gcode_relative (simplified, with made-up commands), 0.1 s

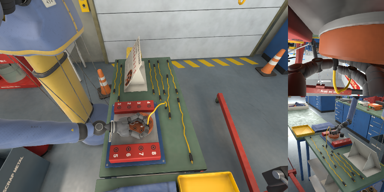R 733 -406 114, 90 36 -26, -37 93 -1, 9, tips 0 -18 159, 15 14 161, -15 13 160. Base. Camera 793 -788 808, -13 65 -75, 98 18 -1

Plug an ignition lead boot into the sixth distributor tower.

G91 G1 X-0.7 Y0.4 Z0.7 A0.0 B0.0 C0.0 S6.2
M100 (thumb) 0.0 -19.0 11.5
M100 (index) 0.0 16.0 8.4
M100 (middle) 0.0 14.5 8.2
